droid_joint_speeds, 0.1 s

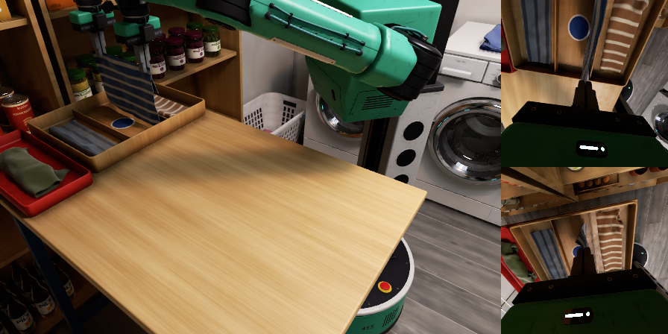R joints 101 28 -88 59 -85 100 -98, 752 -244 192, 1 1 -100, -77 -64 -1, 2. L joints 114 0 -106 68 117 -86 13, 626 -90 193, 1 1 -100, -77 -64 -2, 2. Torso joints 553. Base. Camera 561 916 551, -18 -79 -58, -97 22 -1

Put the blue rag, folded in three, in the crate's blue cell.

[-0.09, 0.00, -0.03, -0.01, -0.04, -0.10, -0.02, 1.00, -0.01, -0.01, -0.17, 0.04, 0.06, 0.17, -0.03, 1.00, -0.001, 0.000, 0.000, 0.00]
